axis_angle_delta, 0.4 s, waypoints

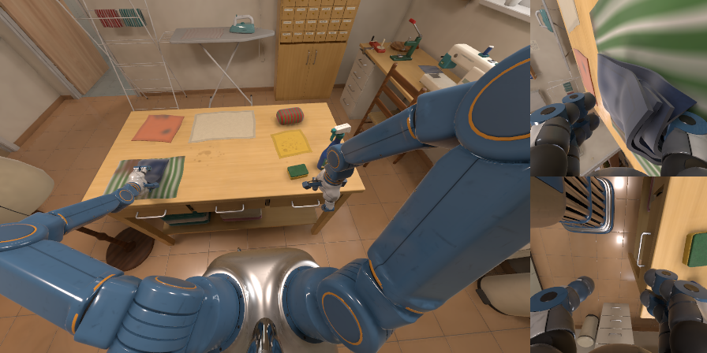R 328 -231 1052, 0 0 -100, 100 0 0, 56, tips 0 -40 116, 15 39 118, -15 39 118. L 558 522 913, 84 8 -54, -54 5 -84, 52, tips 0 38 116, 15 -36 117, -15 -36 117. Camera 51 -5 1613, 56 -4 -83, -7 -100 0

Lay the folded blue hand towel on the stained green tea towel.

right position: 0.0 0.0 0.0; gripper: 5.6; thumb: 0.0 0.1 0.0; index: 0.0 0.0 0.0; middle: 0.0 0.0 0.0
left position: -4.1 -0.2 0.4; rotation: -0.53 0.85 0.01 4.5; gripper: 6.3; thumb: 0.0 0.8 0.0; index: 0.0 -0.5 0.0; middle: 0.0 -0.4 0.0
